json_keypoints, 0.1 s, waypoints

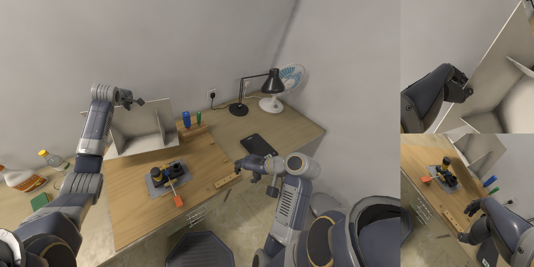R 348 -212 264, 0 0 -100, 71 71 0, 50, tips 15 14 125, 24 79 125, 6 80 126, -10 40 66, -21 39 60. L 695 309 372, 20 27 -94, -98 10 -18, 0, tips 17 -41 124, 22 -54 126, 5 -51 126, -12 -47 121, -28 -49 110. Base. Head -4 50. Camera 111 -5 838, 64 -5 -77, -7 -100 0
{"right": {"points": [347.4, -212.3, 384.2, 322.9, -236.8, 264.1, 372.5, -187.3, 264.3], "thumb": [15.3, 14.2, 124.6], "index": [23.9, 79.0, 125.4], "middle": [6.0, 79.6, 125.7], "ring": [-9.7, 40.1, 66.2], "little": [-21.0, 39.3, 59.8]}, "left": {"points": [671.3, 277.4, 485.4, 685.1, 310.4, 370.4, 704.7, 308.4, 373.9], "thumb": [17.0, -41.3, 123.7], "index": [21.7, -54.1, 125.8], "middle": [5.0, -50.7, 125.6], "ring": [-12.2, -47.5, 120.6], "little": [-27.9, -49.3, 109.6]}, "base": [0.0, 0.0, 0.000], "head": [-0.074, 0.871]}

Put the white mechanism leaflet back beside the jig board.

{"right": {"points": [346.7, -212.6, 384.3, 322.3, -237.2, 264.1, 372.1, -187.2, 264.5], "thumb": [15.2, 13.8, 124.6], "index": [23.9, 79.1, 125.5], "middle": [7.0, 80.0, 125.7], "ring": [-9.7, 40.2, 66.1], "little": [-21.6, 39.6, 59.4]}, "left": {"points": [703.9, 289.4, 456.4, 710.9, 325.3, 341.6, 730.4, 327.6, 345.3], "thumb": [15.6, -75.3, 104.7], "index": [18.9, -31.3, 114.0], "middle": [5.0, -42.2, 121.2], "ring": [-11.5, -45.4, 119.8], "little": [-27.8, -49.2, 109.6]}, "base": [-0.1, -0.1, 0.000], "head": [-0.067, 0.871]}
